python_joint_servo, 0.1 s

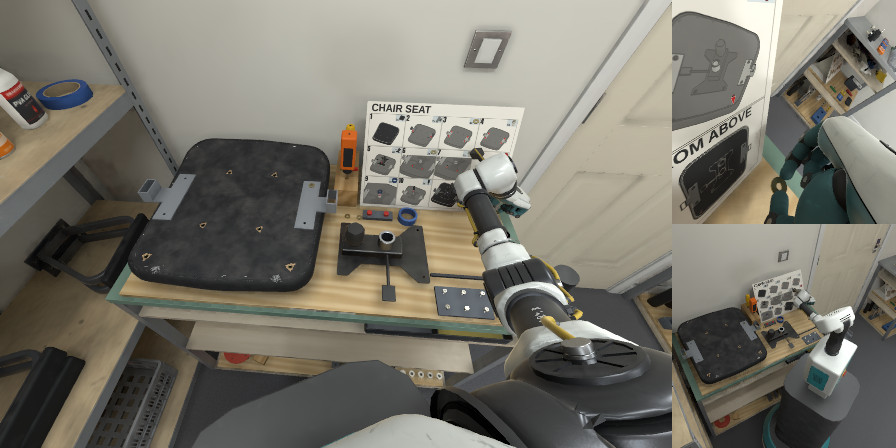R joints 28 37 54 -5 -79 81, 423 -663 49, 0 -2 -100, -12 -99 2, 6, tips 18 29 107, 18 56 109, 7 44 64, -10 43 57, -22 41 52. Torso joints 381. Base. Head -20 50. Camera 74 -32 677, 59 -22 -78, -34 -94 0
arm.servo_j([0.481, 0.649, 0.945, -0.088, -1.376, 1.416])
arm.gripper.move(0.006)
arm.move_thumb(0.018, 0.029, 0.107)
arm.move_index(0.018, 0.056, 0.109)
arm.move_middle(0.007, 0.044, 0.064)
arm.move_ring(-0.010, 0.043, 0.057)
arm.move_little(-0.022, 0.041, 0.052)
torso.move(0.381)
base.move(0.000, 0.000, 0.000)
head.move(-0.348, 0.873)

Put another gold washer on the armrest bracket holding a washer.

arm.servo_j([0.341, 0.725, 1.216, 0.037, -1.472, 1.363])
arm.gripper.move(0.000)
arm.move_thumb(0.017, 0.031, 0.105)
arm.move_index(0.019, 0.051, 0.106)
arm.move_little(-0.021, 0.041, 0.052)
